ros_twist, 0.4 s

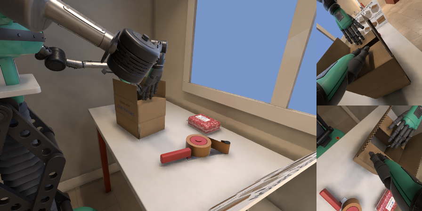R 480 -109 217, -1 -49 -87, 3 87 -49, 30, tips 56 104 74, 26 143 97, 5 155 99, -17 142 102, -40 123 85. L 495 166 150, 1 -20 -98, -4 98 -20, 31, tips 55 -104 74, 27 -143 97, 4 -155 100, -18 -143 100, -40 -123 85. Base. Camera 39 -647 435, 61 72 -34, 77 -64 1

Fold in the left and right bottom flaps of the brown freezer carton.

right_twist: {linear: {x: 0.000, y: -0.001, z: -0.001}, angular: {x: 0.00, y: 0.00, z: 0.00}}
right_gripper: {position: 0.029}
right_thumb: {thumb_x: 0.000, thumb_y: 0.000, thumb_z: 0.000}
right_index: {index_x: 0.000, index_y: 0.000, index_z: 0.000}
right_middle: {middle_x: 0.000, middle_y: -0.003, middle_z: 0.005}
right_ring: {ring_x: 0.000, ring_y: 0.000, ring_z: 0.000}
right_little: {little_x: 0.000, little_y: 0.000, little_z: 0.000}
left_twist: {linear: {x: 0.003, y: -0.113, z: -0.036}, angular: {x: -0.19, y: -0.02, z: 0.00}}
left_gripper: {position: 0.030}
left_thumb: {thumb_x: 0.000, thumb_y: 0.000, thumb_z: 0.000}
left_index: {index_x: 0.000, index_y: 0.000, index_z: 0.000}
left_middle: {middle_x: 0.000, middle_y: 0.003, middle_z: 0.003}
left_ring: {ring_x: 0.001, ring_y: 0.004, ring_z: 0.003}
left_little: {little_x: 0.000, little_y: 0.000, little_z: 0.000}
cmd_vel: {linear: {x: 0.000, y: 0.000}, angular: {z: 0.000}}
